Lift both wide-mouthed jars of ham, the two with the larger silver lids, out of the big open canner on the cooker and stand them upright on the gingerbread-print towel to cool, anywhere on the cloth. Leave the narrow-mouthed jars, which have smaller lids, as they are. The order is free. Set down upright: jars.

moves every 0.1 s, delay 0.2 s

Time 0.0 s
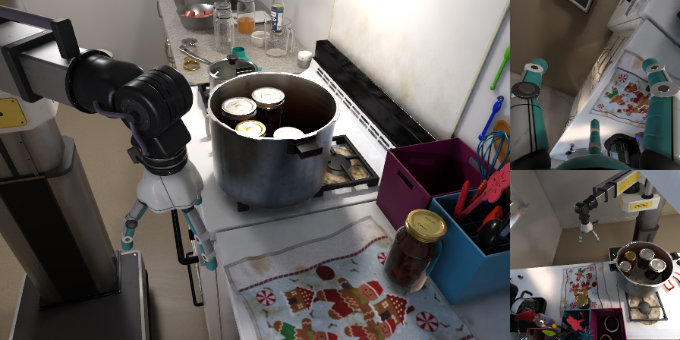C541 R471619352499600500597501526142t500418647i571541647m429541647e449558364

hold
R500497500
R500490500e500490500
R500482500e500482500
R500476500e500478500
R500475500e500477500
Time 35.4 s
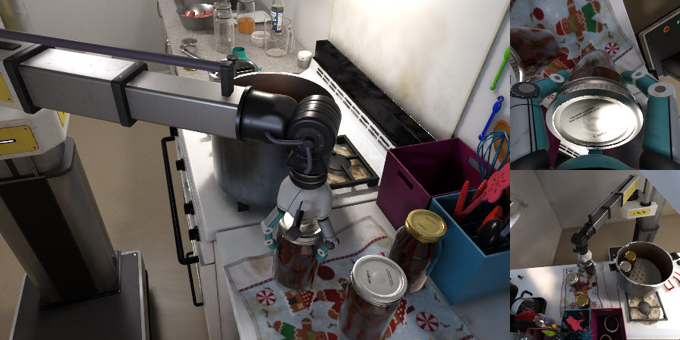C541 R523636363500600500433500574082t500451646i543526646m459525647e499575370

R499521500e501523500
R499516500i456472480m539477484e500522499
R498509500e500514499
Re500507500
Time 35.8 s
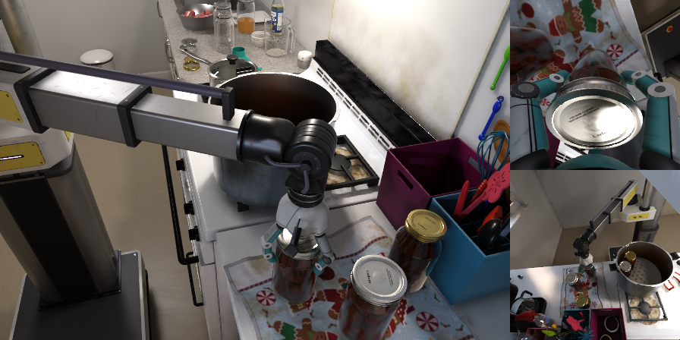C541 R523647363500600500433500574082t500450646i542526646m459524647e499586370

Ri456471479
R500501500501500501500i457471481m539478485
Ri458474482m542476482
hold
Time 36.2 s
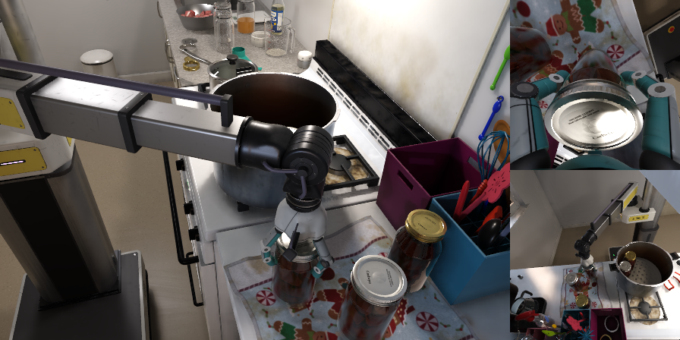C541 R523648363501600499432501574082t500450646i542526646m458524646e499587370

R501497500500500500500
hold
hold
R498498500
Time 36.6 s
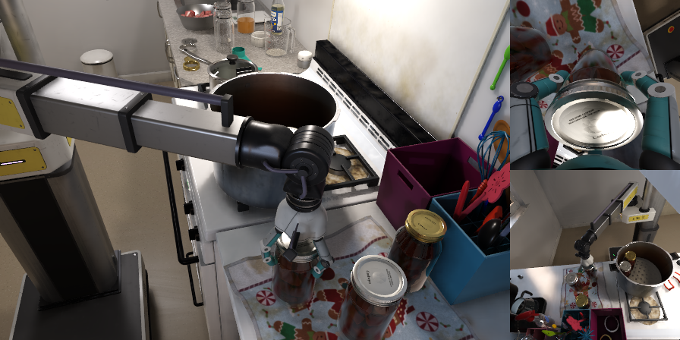C541 R523648363501600499432501574082t500450646i542526646m459524647e499586370

hold
hold
hold
R499502500t500527495i466479489m533481489
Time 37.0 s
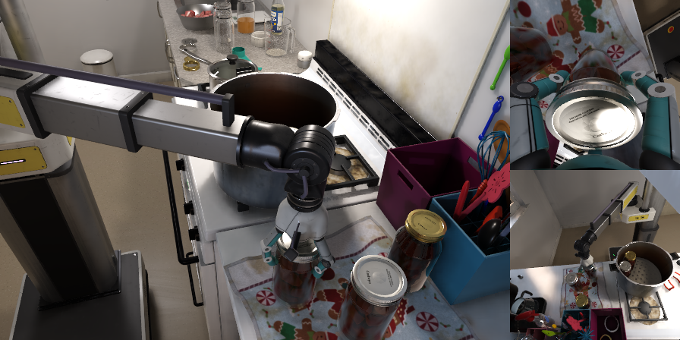C541 R523648363500600500432501574082t500450646i542526646m459524647e499586370

Rt500509499i488493498m512493498
Rt500499500i500500501m500500501
Ri501500500m500501500
R500501500
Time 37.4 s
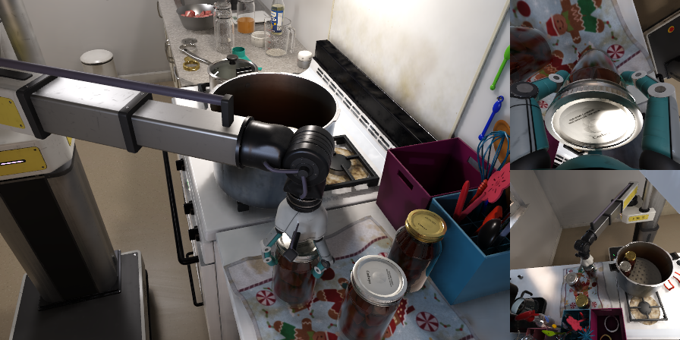C541 R523648363501600499432501574084t500449646i542526646m458524647e499587370

Rt500499500i501500500m500500499
Rt500498500i502501500m498501500
Rt500494500i506503500m494504500
Rt500491500i508504500m490505500
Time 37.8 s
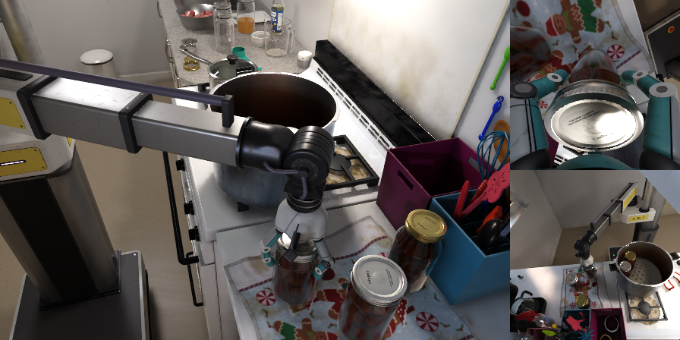C541 R523648363501600500432501574087t500447646i544527646m456525647e499587370

Rt500491501i509504500m490505500
Rm494503500
hold
hold
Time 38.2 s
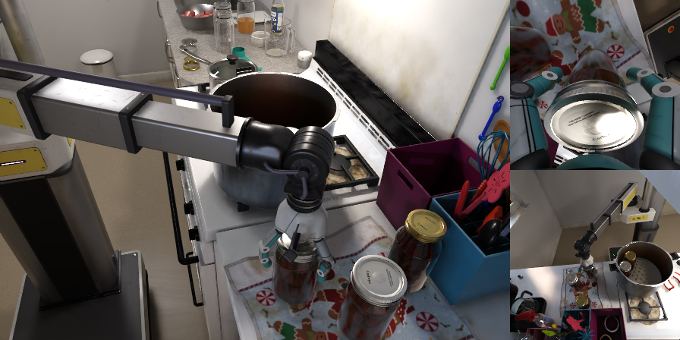C541 R523648363500600500432501574108t500437646i553531647m446531647e499587370

hold
hold
hold
R500498500
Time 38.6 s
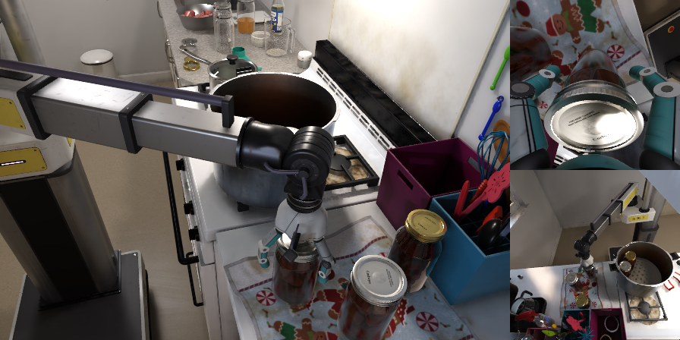C541 R523648363500600500432501574111t500436647i555532647m445531647e499587370

R500494500e500494500
R500488500e500488500
R500481500e500482500
R500475500e500478500
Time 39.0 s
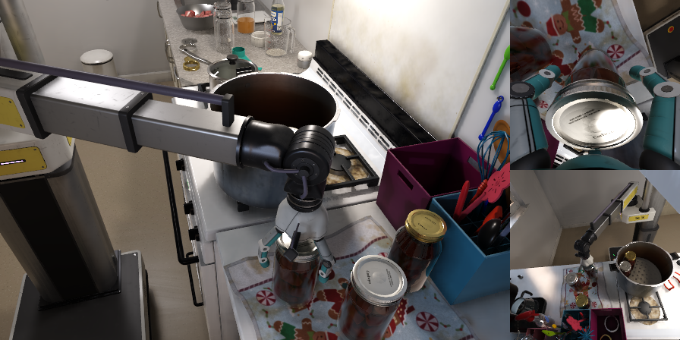C541 R523647363500600500432501574111t500436647i555532647m445531647e499585370

R499471500e500477500
R499470500e499477500
R500471500e500477500
R500471500e500477500
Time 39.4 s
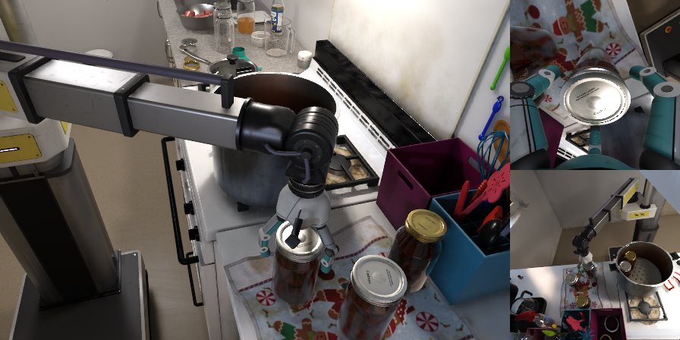C541 R523637363501600500432501574111t500436647i555532647m445531647e499575370

R500471500e500477500
R500471500e500477500
R500470500e500477500
R500470500e500477500
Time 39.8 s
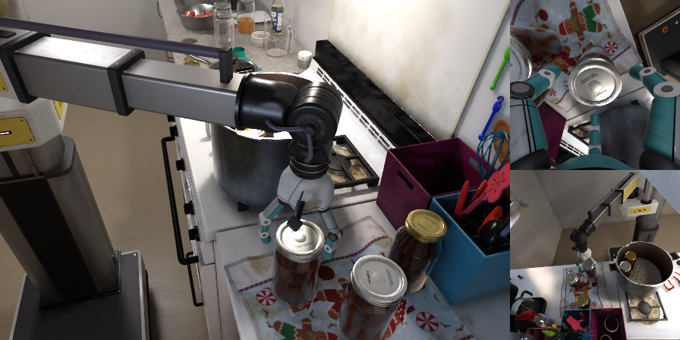C541 R523629363501600500432501574111t500436647i555532647m445531647e499567370

R500471500e500477500
R500471500e500477500
R500471500e500477500
R499473500e500477500
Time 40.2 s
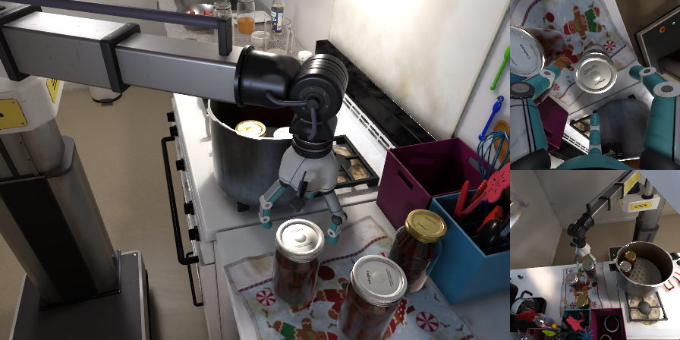C541 R523619363501600500432501574111t500436647i555532647m445531647e499557370

R499477500e500478500
R500485500e500485500
hold
R500500500
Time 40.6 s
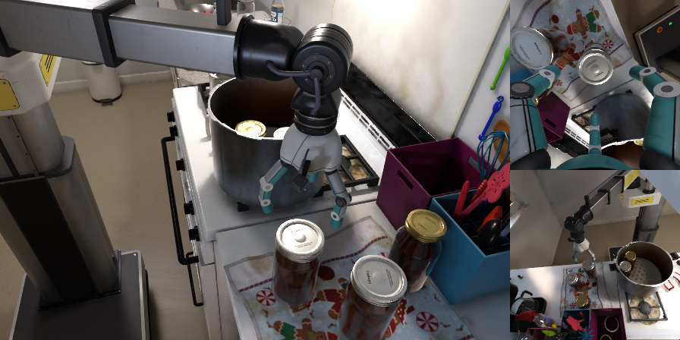C541 R523608363501600500432501574111t500436647i555532647m445531647e499546370

hold
hold
hold
hold
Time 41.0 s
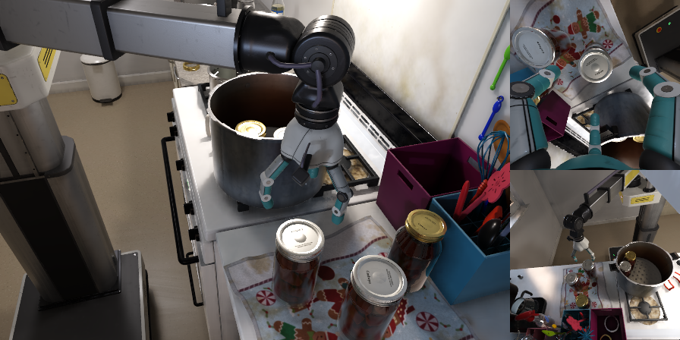C541 R523607363500600500432501574111t500436647i555532647m445531647e499546370

hold
hold
hold
hold
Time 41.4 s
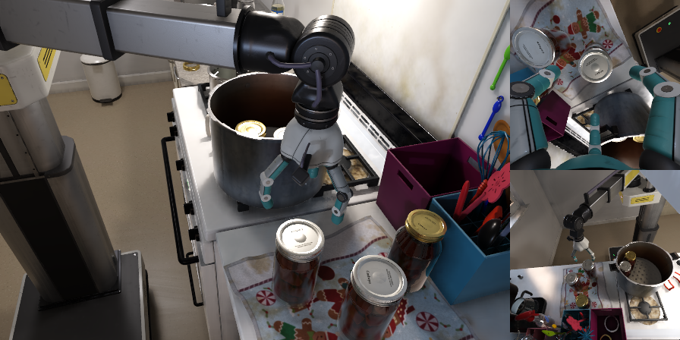C541 R523607363500600500432501574111t500436647i555532647m445531647e499546370

hold
hold
hold
hold
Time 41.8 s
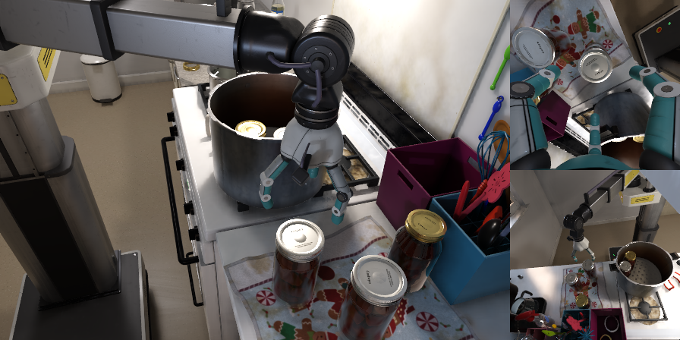C541 R523607363500600500432501574111t500436647i555532647m445531647e499546370

hold
hold
hold
hold
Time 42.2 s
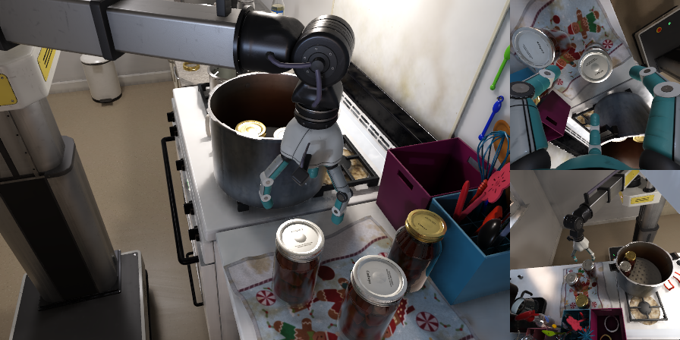C541 R523607363500600500432501574111t500436647i555532647m445531647e499546370

done
